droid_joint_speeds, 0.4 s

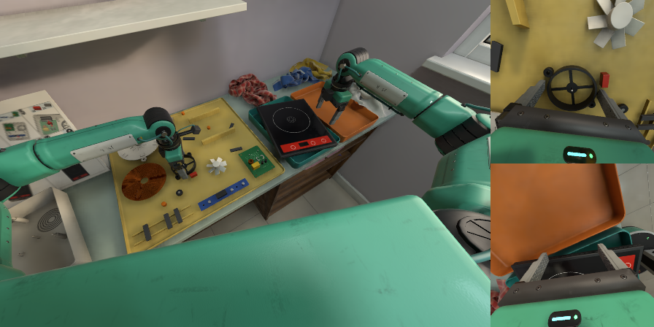R joints 68 61 -65 87 -101 94 108, 619 -470 885, 0 0 -100, -100 -7 0, 100. L joints 76 41 -89 112 -103 86 -13, 516 155 824, -1 0 -100, -99 -11 1, 106. Torso joints 580. Base. Camera 125 -15 1358, 54 -11 -83, -20 -98 0

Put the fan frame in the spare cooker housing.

[0.00, 0.00, 0.00, 0.00, 0.00, 0.00, 0.00, 0.09, 0.00, 0.00, 0.00, 0.00, -0.01, 0.00, 0.00, 0.48, 0.000, 0.000, 0.000, 0.000]
